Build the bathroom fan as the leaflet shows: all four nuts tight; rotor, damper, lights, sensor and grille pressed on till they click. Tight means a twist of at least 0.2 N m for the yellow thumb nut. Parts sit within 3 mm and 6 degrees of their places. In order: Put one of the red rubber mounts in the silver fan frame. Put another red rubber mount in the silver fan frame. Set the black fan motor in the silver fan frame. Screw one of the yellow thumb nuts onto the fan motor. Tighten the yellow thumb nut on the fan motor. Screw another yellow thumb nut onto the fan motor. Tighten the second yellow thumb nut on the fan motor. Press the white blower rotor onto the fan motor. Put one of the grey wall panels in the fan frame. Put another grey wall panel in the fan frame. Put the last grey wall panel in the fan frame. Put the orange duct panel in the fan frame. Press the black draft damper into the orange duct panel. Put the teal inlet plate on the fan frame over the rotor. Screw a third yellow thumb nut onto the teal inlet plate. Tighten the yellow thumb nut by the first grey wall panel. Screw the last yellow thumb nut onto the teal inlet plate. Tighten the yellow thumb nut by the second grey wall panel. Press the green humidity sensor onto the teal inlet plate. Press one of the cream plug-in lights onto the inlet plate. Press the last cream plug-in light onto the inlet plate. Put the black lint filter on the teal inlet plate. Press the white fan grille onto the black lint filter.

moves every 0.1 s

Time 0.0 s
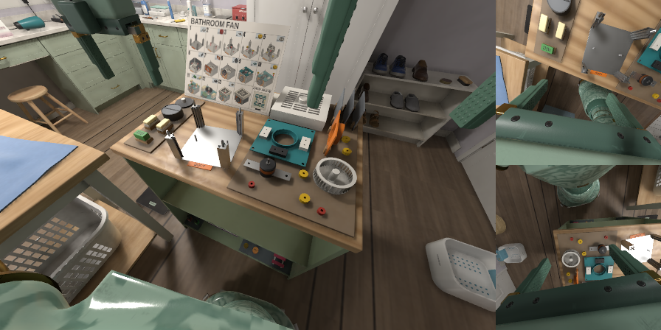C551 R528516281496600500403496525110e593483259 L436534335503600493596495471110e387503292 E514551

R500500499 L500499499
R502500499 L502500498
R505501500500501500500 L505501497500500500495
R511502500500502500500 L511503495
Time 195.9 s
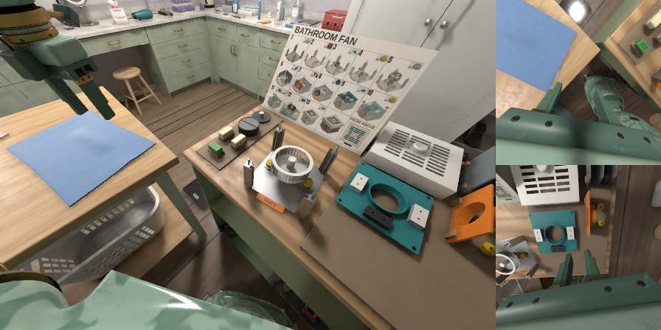C551 R604536282504600498582496443022e630513223 L417545320503600492595495471060e370517277 E514551

hold
hold
E491500
E467499
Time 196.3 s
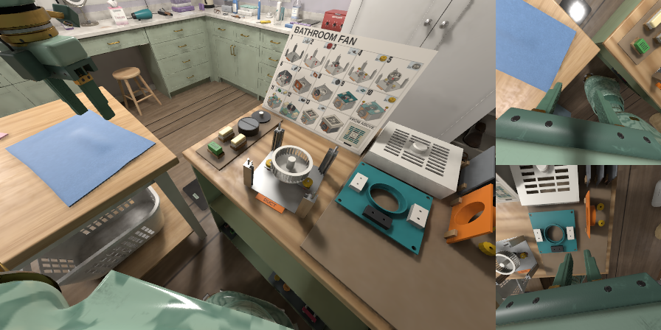C551 R603536283504600498583496444022e630513223 L416545320503600492596495471060e370517276 E514551

E435498
E407497
E396497
E407498
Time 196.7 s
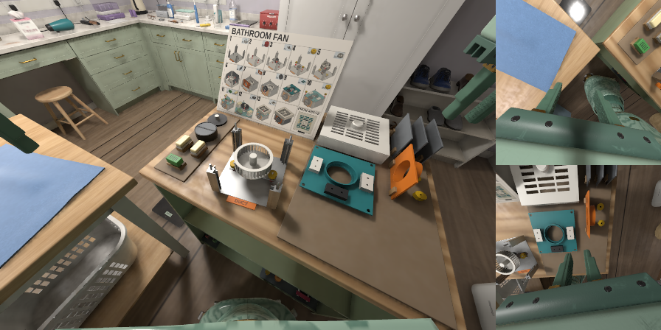C550 R581536314504600500596496473022e626513266 L392545289505600494600495503060e362517233 E495550

E438499
hold
hold
hold
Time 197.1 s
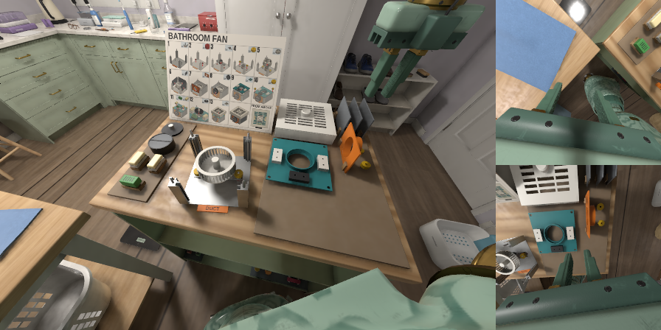C550 R562536329504600501600496494022e615513291 L382545266506600495597495524060e364517205 E483550

hold
hold
hold
R501501502
R503502506500501500500
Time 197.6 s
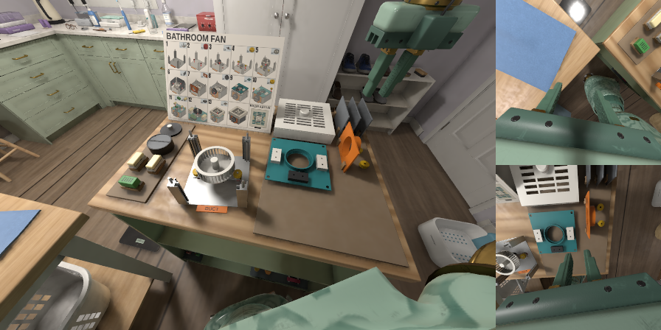C550 R561536330504600501600496494022e615513292 L382545265506600495597495524060e364517204 E483550

R506505512e500498499
R509508518500502500503
R512510525500503500500
R515513531500503500497
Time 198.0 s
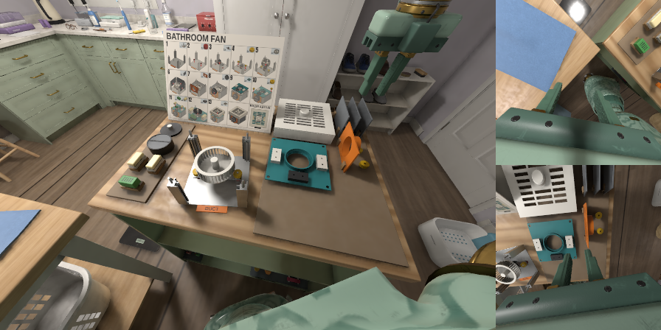C550 R565540339504600500599496491023e614513293 L382545265506600495597495524060e364517204 E483550

R516515535501503500500
R517516537501504500500
R518516539501504500500
R518516539501503500500
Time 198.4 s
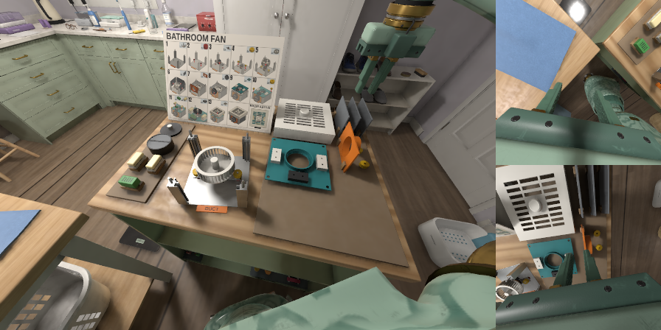C550 R573547355504600500599496486020e611515297 L382545265506600495597495524060e364517204 E483550

R518516539501503499500
R518515539501504499503
R518517538501504500500
R517520536501504500495
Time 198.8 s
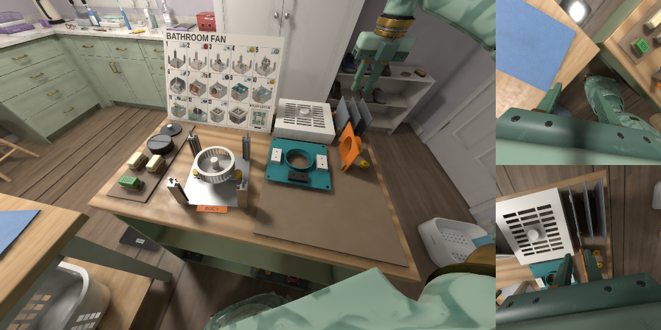C550 R580554371504600499598496480021e604516304 L382545265506600495597495524060e364517204 E483550

R513524532
R508527527
R504526519501501500500
R502522512
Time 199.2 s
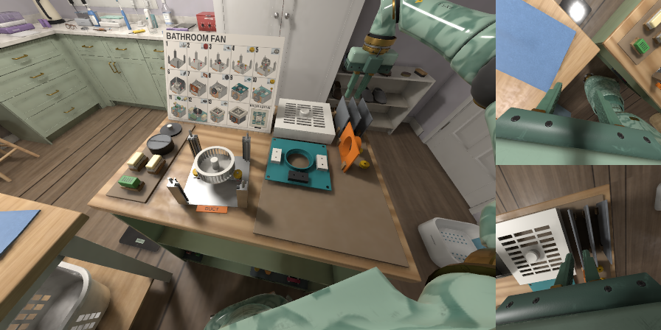C550 R583565381504600499597496478018e596520310 L382545265506600495597495524060e364517204 E483550

R501514507
R500508504
R500503501
R500501500
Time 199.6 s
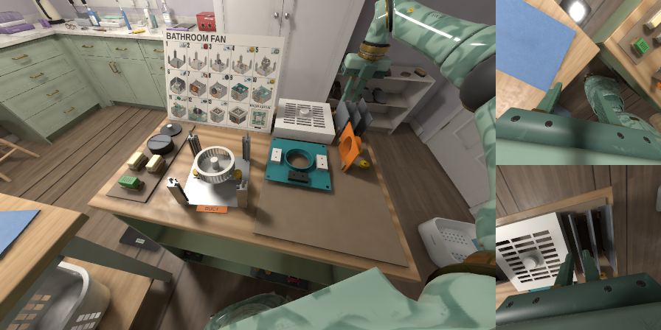C550 R583568383504600499597496478018e595522312 L382545265506600495597495524060e364517204 E483550

hold
hold
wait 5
R501503500
R501507500
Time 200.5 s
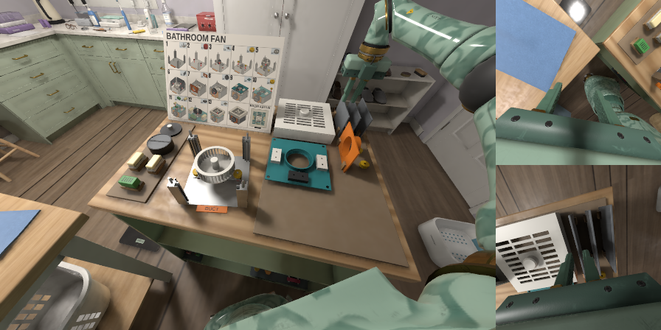C550 R583569383504600500597496478018e595522312 L382545265506600495597495524060e364517204 E483550

R501512500
R501516500
R501518500
R500517499
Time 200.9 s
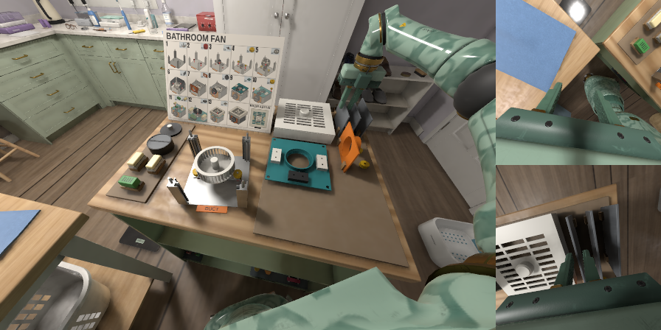C550 R584576383504600500597496478018e595526312 L382545265506600495597495524060e364517204 E483550

R500513499
R500509500
R500504500
hold
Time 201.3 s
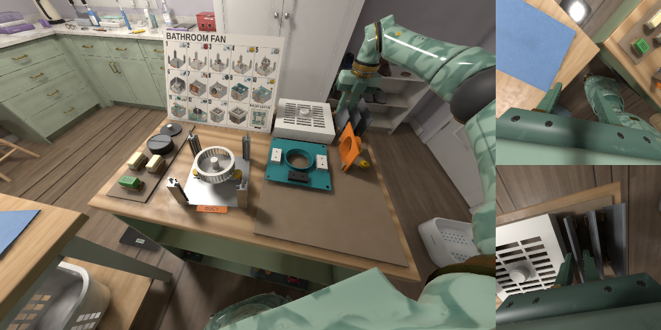C550 R584580383504600500597496478018e596528311 L382545265506600495597495524060e364517204 E483550

hold
R500499499500500500482
hold
hold
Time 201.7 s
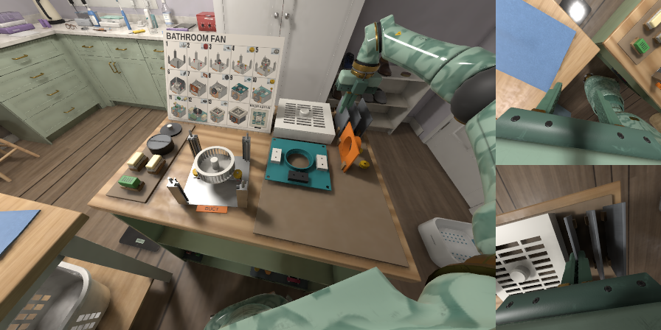C550 R584580383504600500597496478003e596528311 L382545265506600495597495524060e364517204 E483550

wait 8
R501496500
R501492500
R500485500
R499478499
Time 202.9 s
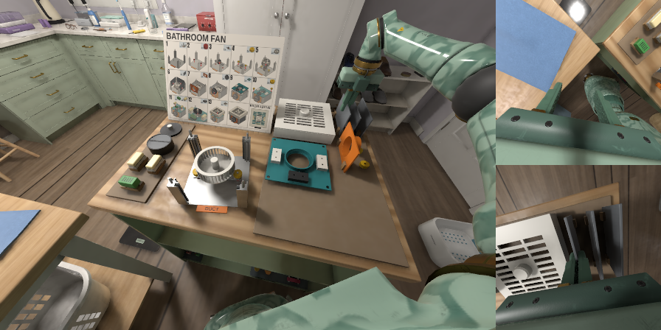C550 R584578383504600499598496478003e596526311 L382545265506600495597495524060e364517204 E483550

R500469499
R499463498
R495461493
R490462486
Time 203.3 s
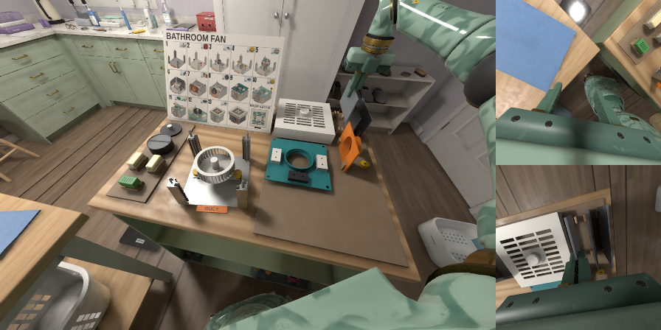C550 R583564382504600500597496478003e595519311 L382545265506600495597495524060e364517204 E483550

R484466479
R479470474500500500500
R473477472500499500500
R468484473
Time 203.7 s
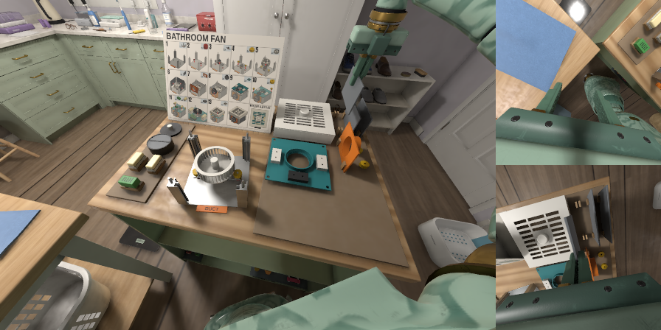C550 R574550372505600501598496478003e600514306 L382545265506600495597495524060e364517204 E483550

R463491477499499500500
R459496480499498500500
R457499481
R458499482500499501500
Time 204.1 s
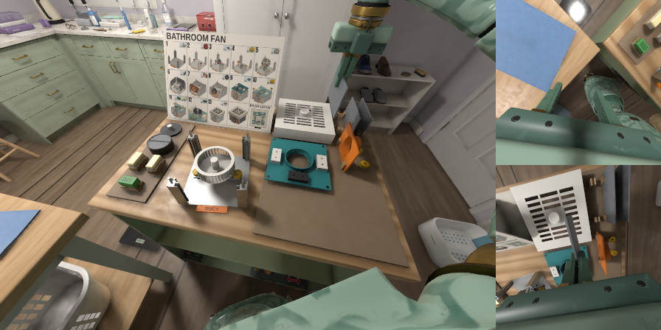C550 R558547364505600500598495480003e599513307 L382545265506600495597495524060e364517204 E483550

R458499482500498501500
R458499482
R457499482499498501500
R457499483
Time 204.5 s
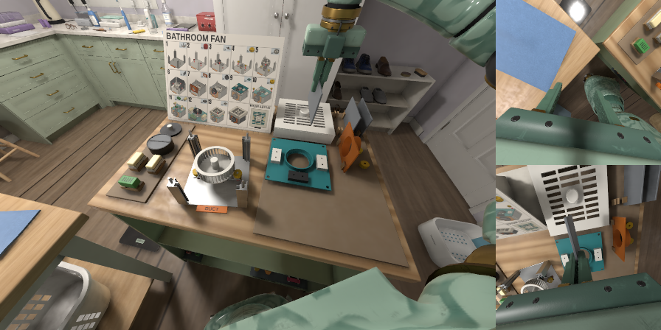C550 R540547356505600500598496483003e593513310 L382545265506600495597495524060e364517204 E483550

R458499483500499500500
R458499483500498500500
R459500482
R458500482500498501500
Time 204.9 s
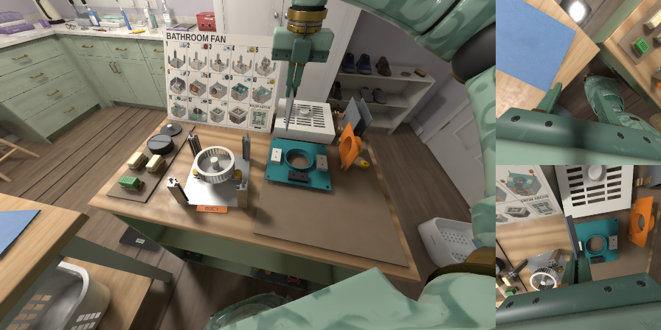C550 R522547349505600500599495485003e583512315 L382545265506600495597495524060e364517204 E483550

R458500483
R458500483500498500500
R459500484
R459499484500498501500
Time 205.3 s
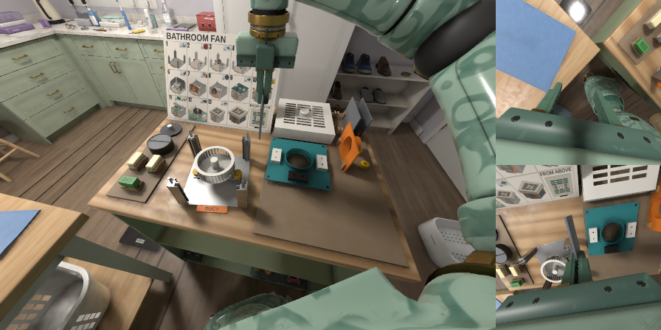C550 R504547342505600500599495487003e570512318 L382545265506600495597495524060e364517204 E483550

R459499483500498501500
R458499483
R458499483500499500500
R459500483500498500500e462503500
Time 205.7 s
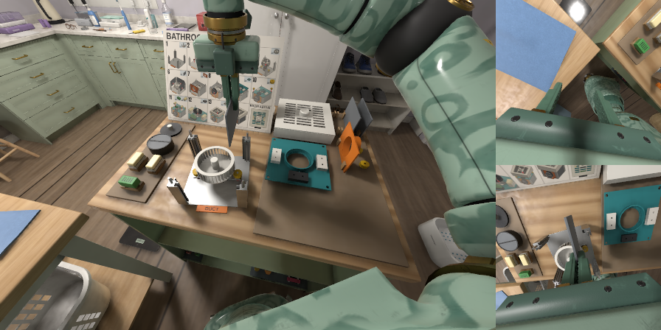C550 R486547335505600500599495489003e555511319 L382545265506600495597495524060e364517204 E483550

R459500483
R459501483500498501500
R459499483
R460500483501498501500
